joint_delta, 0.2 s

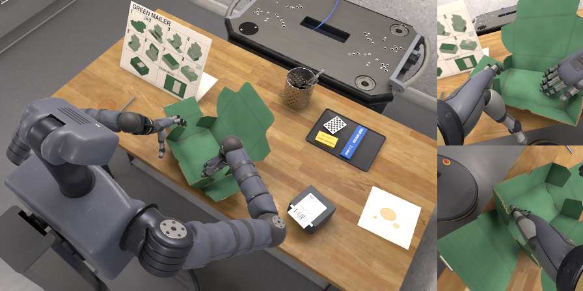R joints 52 29 -73 92 63 -77 -30, 473 -105 786, -1 -42 -91, 5 90 -42, 29, tips 56 104 74, 26 141 100, 4 155 100, -18 144 98, -40 123 85. L joints 32 49 -58 126 24 -67 86, 456 112 866, 1 -42 -91, -99 -15 5, 96, tips 15 36 106, 21 -130 107, 4 -130 108, -13 -131 104, -30 -124 85. Torso joints 707. Base. Camera -102 -491 2063, 45 32 -83, 59 -81 0

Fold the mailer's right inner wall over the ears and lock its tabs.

R505487487485490481509485t500501500i501502497m500490510r500500500l500501500 L614466462440656428326500t500500501m499499499r500500500l500499499 B500500500
